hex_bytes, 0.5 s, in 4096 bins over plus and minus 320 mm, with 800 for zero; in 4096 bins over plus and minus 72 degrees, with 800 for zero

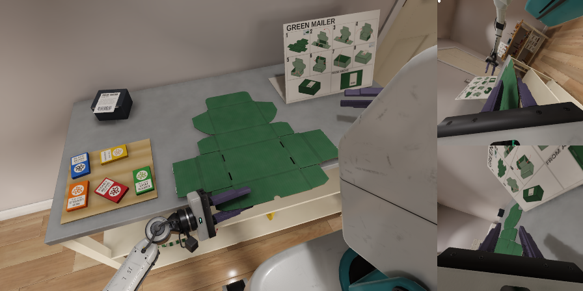R 444 517 615, -95 17 25, 23 95 21, 50. L 66 596 275, 91 11 39, 15 80 -57, 38. Base. Camera 624, -2 78 62, 100 3 0

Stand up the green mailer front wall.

8008008008008008009AF800800800800800800C5A800800800
